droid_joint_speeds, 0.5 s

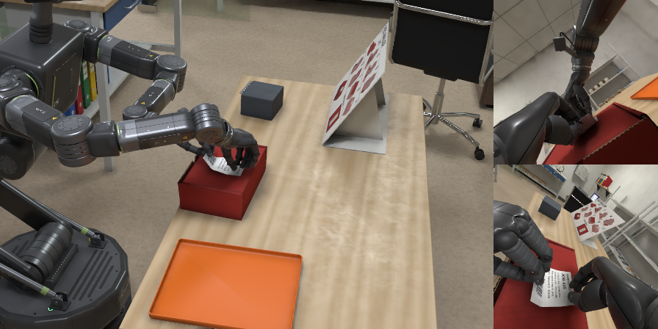R joints 106 37 -85 59 119 -63 -44, 680 -195 105, 6 13 -99, 49 86 14, 4, tips 15 37 125, 21 56 125, 4 56 125, -13 57 122, -27 59 109. L joints 91 -4 -92 90 -10 -85 91, 596 -178 114, 78 -13 -62, -61 10 -79, 0, tips 15 -44 123, 20 -54 125, 3 -52 124, -12 -46 119, -27 -50 110. Torso joints 156. Base. Camera 954 -1633 1017, -14 84 -53, 98 19 4

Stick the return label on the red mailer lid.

[-0.02, -0.03, -0.02, 0.00, -0.05, 0.01, 0.02, 0.96, 0.000, 0.000, 0.000, 0.000, 0.000, 0.000, 0.000, 0.000, 0.000, 0.000, 0.000, 0.000, 0.000, 0.000, 0.000, 0.00, 0.00, 0.00, -0.01, 0.00, 0.00, 0.00, 1.00, 0.000, 0.000, 0.000, -0.001, 0.002, -0.004, 0.000, 0.000, 0.000, 0.000, 0.000, 0.000, 0.000, 0.000, 0.000, 0.000, 0.000, 0.000, 0.000]
